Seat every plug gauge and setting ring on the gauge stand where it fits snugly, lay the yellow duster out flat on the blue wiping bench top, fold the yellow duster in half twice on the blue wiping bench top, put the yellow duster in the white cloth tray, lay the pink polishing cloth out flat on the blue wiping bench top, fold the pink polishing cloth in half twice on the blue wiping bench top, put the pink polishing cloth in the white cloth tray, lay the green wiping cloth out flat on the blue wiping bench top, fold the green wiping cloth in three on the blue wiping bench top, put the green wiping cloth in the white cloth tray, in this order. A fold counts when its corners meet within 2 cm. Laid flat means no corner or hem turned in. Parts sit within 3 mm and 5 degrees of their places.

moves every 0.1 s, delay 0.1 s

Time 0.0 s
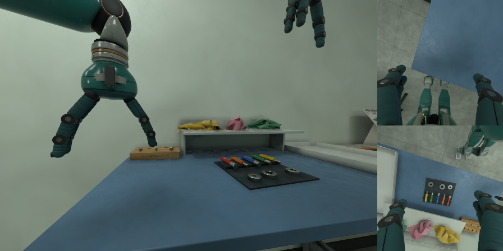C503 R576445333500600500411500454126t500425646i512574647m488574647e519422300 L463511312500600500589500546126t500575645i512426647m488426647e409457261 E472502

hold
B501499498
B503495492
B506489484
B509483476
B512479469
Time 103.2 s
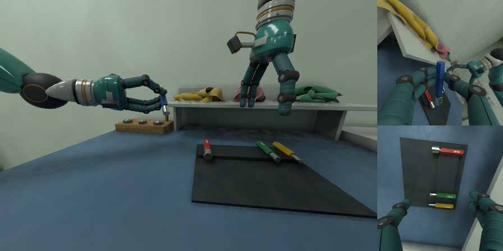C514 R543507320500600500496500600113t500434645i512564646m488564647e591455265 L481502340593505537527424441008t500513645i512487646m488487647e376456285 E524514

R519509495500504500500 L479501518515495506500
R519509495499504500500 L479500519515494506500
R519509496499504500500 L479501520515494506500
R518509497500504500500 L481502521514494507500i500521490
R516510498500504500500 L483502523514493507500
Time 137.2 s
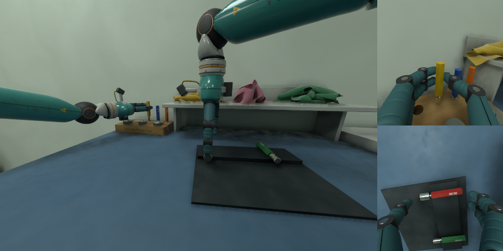C514 R514528326500600500521500598111t500436646i512563647m488564647e568466275 L453517398560501580580500440008t500512645i512487647m488487647e381495290 E524514

L500503500
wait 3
L501502500
L501501499
L501500499
L500499500
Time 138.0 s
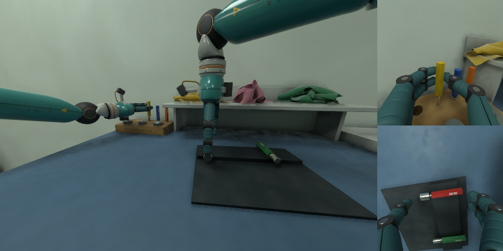C514 R514528326500600500521500598111t500436646i512563647m488564647e568466275 L453517398559501580580500441008t500512645i512487647m488487647e381495290 E524514

L500499501
L500500502
hold
L500501501
L500502501
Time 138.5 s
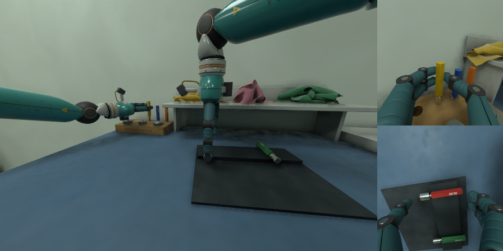C514 R514528326500600500521500598111t500436646i512563647m488564647e568466275 L453517398559501580580500440008t500512645i512487647m488487647e381495290 E524514

L500502500
L500502500
hold
L500501500
L500501500
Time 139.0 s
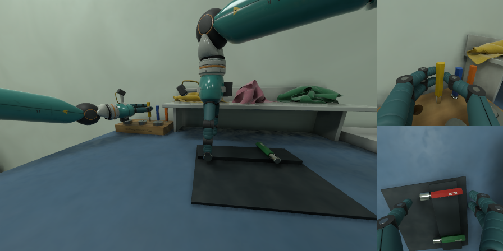C514 R514528326500600500521500598111t500436646i512563647m488564647e568466275 L453518398560501580580500440008t500512645i512487647m488487647e381496290 E524514

hold
hold
R500502500 L500501500
R501504500 L500502500
R501506500 L500504500
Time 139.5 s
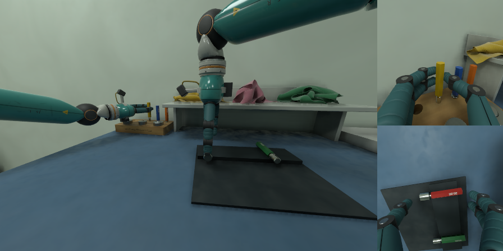C514 R514528326500600500521500598111t500436646i512563647m488564647e568466275 L453518398560501580580500440008t500512645i512487647m488487647e381496290 E524514

R500506500 L500504499
R499507501 L501505499
R500507501 L501505500
R500508501 L500505500
R500508501 L500504500
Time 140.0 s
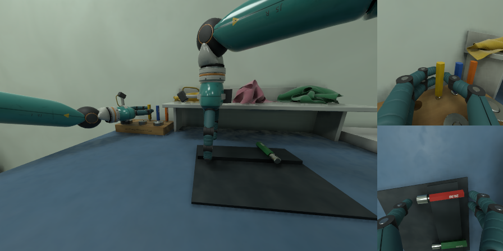C514 R515532326500600500521500598111t500436646i512563647m488564647e568468275 L454521398560501580580500440008t500512645i512487647m488487647e382497290 E524514

R500506500 L500505500
R500504500 L500504500
hold
hold
hold
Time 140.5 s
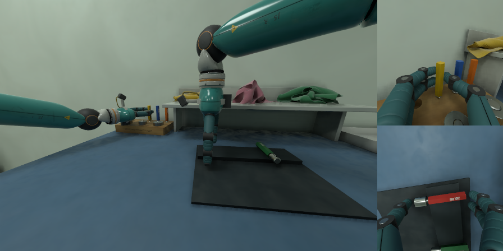C514 R515534327500600500521500598111t500436646i512563647m488564647e568470275 L454522398559501580580500441008t500512645i512487647m488487647e382498291 E524514

L500502500t500487494i500512495m500512495
L499501499t500499500i500501500m500501500
Lt500501500i500499500m500499500
L500501500t500502500i500497500m500497500
Lt500503499i500496499m500497499
Lt500508499i500492499m500492499
Lt500509500
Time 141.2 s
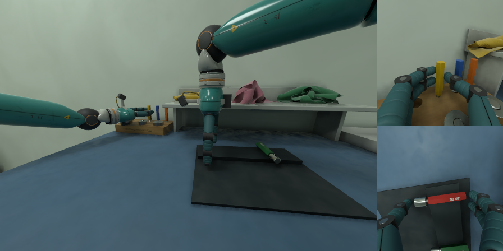C514 R515534327500600500521500598111t500436646i512563647m488564647e568470275 L454522398559501580580500441014t500516645i512484647m488484647e382497291 E524514

Lt500506500i500495500m500494500
hold
hold
hold
Le500497501
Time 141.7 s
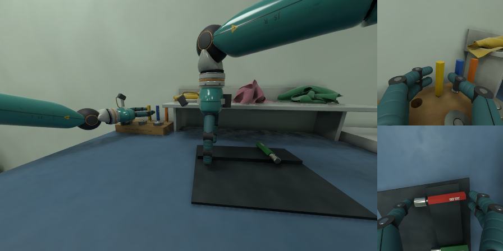C514 R515534327500600500521500598111t500436646i512563647m488564647e568470275 L454522398559501580580500440029t500524645i512478646m488477646e382497291 E524514

Le500490504
L500499500e501484507
Le501482508
Le502482508
Le503483508
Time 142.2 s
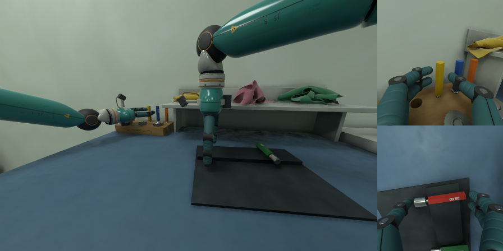C514 R516535326500600500520500598111t500436646i512563647m488564647e569471274 L454523397559501581581500441029t500524645i512478646m488477646e384493291 E524514

Le503482508
Le504484508
Le504485507
Le505485507
Le504489506
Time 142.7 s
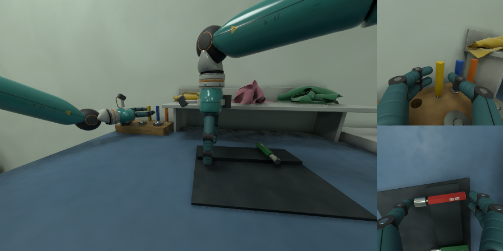C514 R516535326500600500520500598111t500436646i512563647m488564647e569471274 L454523397559501581581500441029t500524645i512478646m488477646e386483296 E524514

hold
hold
hold
hold
hold
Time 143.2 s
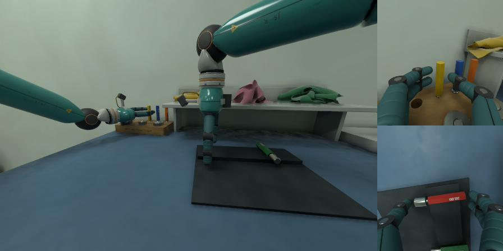C514 R515534326500600500521500598111t500436646i512563647m488564647e568470275 L454522398559501580580500441029t500524645i512478646m488477646e385480299 E524514

Rt500504501i500493501
Rt500507501i500490502
Ri500490502
Rt500505501i500492501
Rt500504500i500495500
Rt500504500i500495500
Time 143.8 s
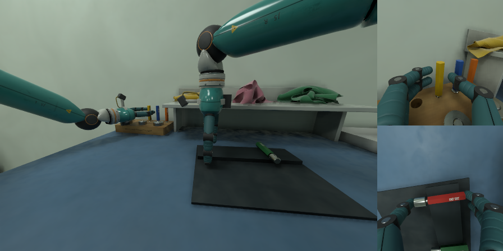C514 R515534327500600500521500598099t500443647i512553648m488564647e568470275 L454522398559501580580500441029t500524645i512478646m488477646e385480299 E524514

Ri500494500
Rt500505500
Rt500506500i500494500
Rt500508501
Rt500509501
Rt500511501
L499500500t500502500i500497500m500498500
R501499501 L497499497
R501497501 L494498492
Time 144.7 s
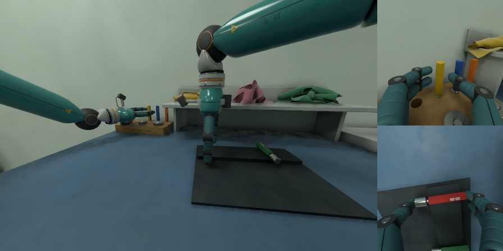C514 R514534326500600499521500598096t500446647i512554648m488564647e568470275 L453522398560501580580500440031t500525645i512476646m488476646e385480299 E524514

R501495500 L491496487
R500493500 L489495484
R500491499 L489492479499501499500
R501489498500499500500 L491491474497503497500
R502485497 L497488470495506494500
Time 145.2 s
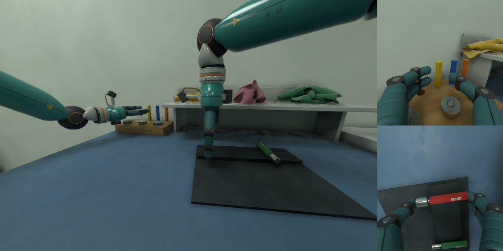C514 R515531326500600500521500598095t500448647i512556647m488564647e568468274 L448519389560501580580498440033t500526645i512475646m488475646e381474294 E524514

R503483497500499501500 L503487466493508492500
R503482497500498501500 L507486465491509491500
R503482498500498500500 L509486465490510491500
R503482499 L510486467490510491500
R502483499500498500500 L511487468490510491500
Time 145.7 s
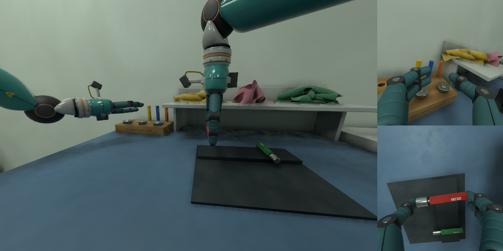C514 R516521325500600500518500598095t500448647i512556647m488564647e571462274 L452511369573503568567474430034t500526645i512475646m488475646e376458286 E524514

R502485499 L512489471490509491500
R503485500500498500500 L513491473489508491500
R502486500500497500500 L514492476488508491500
R501488499500497500500 L514493477487508492500
R500491499500498500500 L515494478487508493500
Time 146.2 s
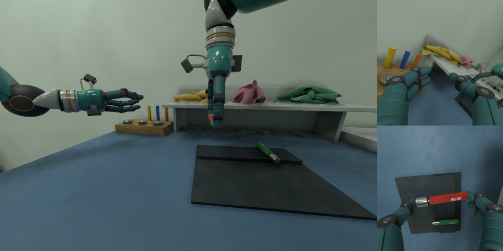C514 R517514325500600500514500599095t500448647i512556647m488564647e572459273 L458506356582503557551452429034t500526645i512475646m488475646e376452283 E524514

R501492500500497500500 L517496480487507493500
R501493500500497500500 L517497482486506493500
R500493500500497500500 L517498483486506493500
R500494499500497500500 L517498484486506494500
R500494499500497500500 L518499484486507494500
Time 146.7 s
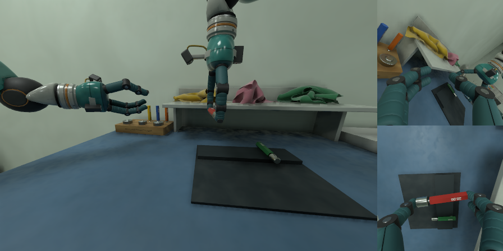C514 R518510324500600500508500600095t500448647i512556647m488564647e572457273 L468505344589505545534427441034t500526645i512475646m488475646e376449282 E524514

R500494500500497500500 L519499485486506494500
R500494500500497500500 L519499485485506494500
R500494500500497500500 L520499484485506494500
R499493500500497500500 L519499484486506494500
R499493500500497500500 L518499484486506494500
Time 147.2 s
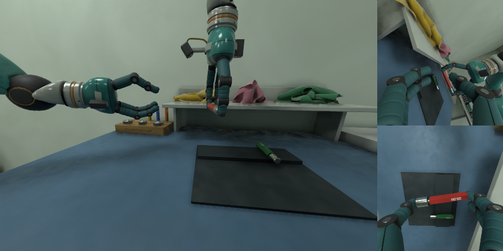C514 R518507324500600500502500600095t500448647i512556647m488564647e572455272 L479504335594505533519410460034t500526645i512475646m488475646e376453284 E524514

R499493500500497500500 L517498484485506494500
R500494500500497500500 L518499484485506494500
R500494500500497500500 L520501484486506494500
R501495500 L524502487486506494500
R500495500500498500500 L528502491487505495500e507522516
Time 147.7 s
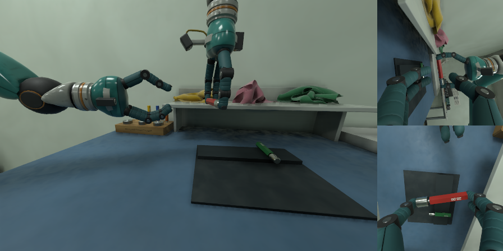C514 R517503324500600500497500600095t500448647i512556647m488564647e571453272 L490504327598502521505401484034t500526645i512475646m488475646e377460288 E524514

R500497500 L530502497490504497500
R500498499500499500500 L530501501492503498500
L528502503494502499500
L525499504496502499500
L519500503
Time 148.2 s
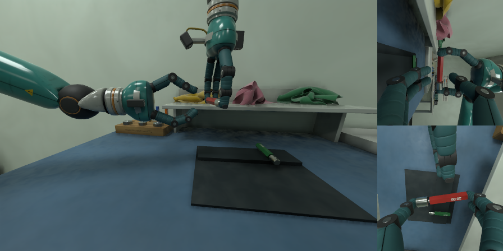C514 R519504323500600500494500600095t500448647i512556647m488564647e573454271 L505506326599500517500400498034t500526645i512475646m488475646e383472293 E524514

R500500500 L513501502498501500500
L507501501
hold
hold
hold
L502499501
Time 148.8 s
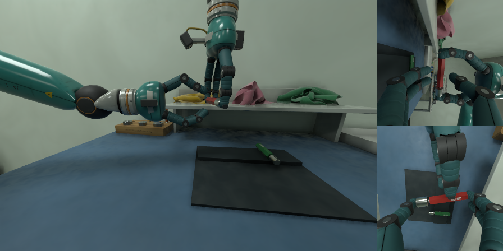C514 R519504323500600500494500600095t500448647i512556647m488564647e573454271 L510506327599500515500400500034t500526645i512475646m488475646e387477297 E524514

L506499501
L509499502
L511498502
L510498502
L508499501
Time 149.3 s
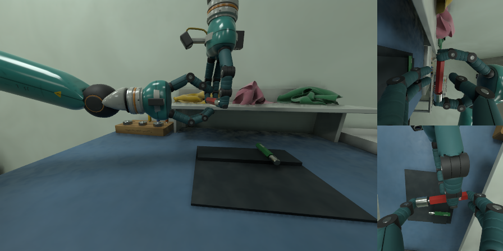C514 R519504323500600500494500600095t500448647i512556647m488564647e573454271 L514506327599500515500400500034t500526645i512475646m488475646e388479298 E524514

L504499501
hold
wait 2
L500501500t500496500i500504500m500505500
L499501501
Lt500496500i500504500
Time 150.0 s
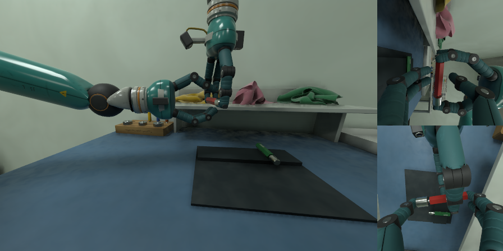C514 R519504323500600500494500600095t500448647i512556647m488564647e573454271 L515506328599500515500400500030t500524645i512476646m488477646e390481299 E524514

L500500500t500496500i500504500m500505500
Lt500496500i500504500m500505500
Lt500496500i500504500m500505500
Lt500496500i500504500m500505500
Lt500496500i500504500m500505500
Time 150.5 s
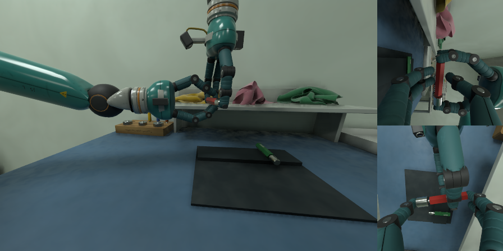C514 R519504323500600500494500600095t500448647i512556647m488564647e573454271 L515506328599500515500400500018t500518645i512482646m488484647e390481299 E524514

Lt500496500i500504500m500501500
Lt500496501i500504501m500499500
Lt500501500i500504500
Lt500496498i500503499m500506498
Lt500486493i500511495m500514495
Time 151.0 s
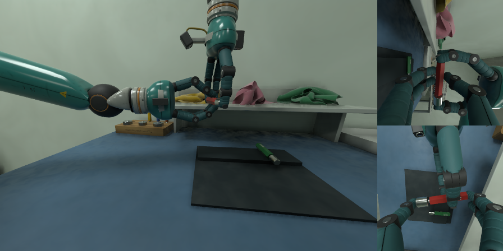C514 R519504323500600500494500600095t500448647i512556647m488564647e573454271 L515506328599500515500400500013t500515646i512485647m488484647e390481299 E524514

Lt500477488i500517492m500520492
Rt500506500i500493501 Lt500476487i500519491m500520491
Rt500502500i500498500 Lm500520491
Rt500499500i500501500m500501500
Rt500498500i500502500m500503500
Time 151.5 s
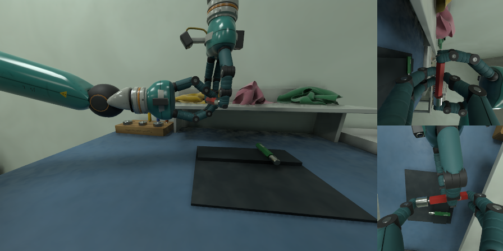C514 R519504323500600500494500600095t500448647i512557647m488564647e573454271 L515506328599500515500400500008t500513644i512487646m488487646e390481299 E524514

R501500500t500496500i500503500m500504500
R505499500i500503500
R509498500t500494500i500504500m500499500
R515496500t500493499m500496500
R518494499t500493499i500503500m500497500
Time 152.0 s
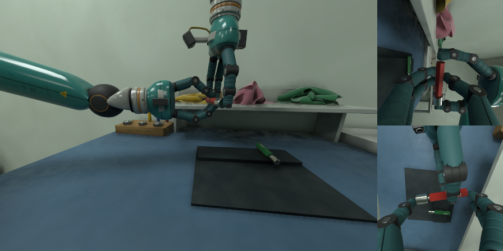C514 R521504323500600500494500600105t500442647i512561647m488566647e575454271 L515506328599500515500400500008t500512644i512487646m488487646e390481299 E524514

R516494499
R510495499t500497499
R505497499i500501499
R501499500
hold
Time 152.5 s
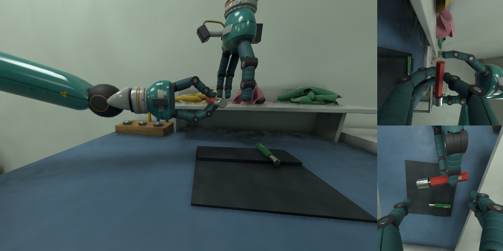C514 R527501323500600500494500600111t500436646i512564647m488564647e579453269 L515506328599500515500400500008t500512644i512487646m488487646e390481299 E524514

hold
R501500499 L496500500502499500500
R502500498 L490499499505498501500
R503500498 L481498497508498501500
R503500497 L473497496511497502500
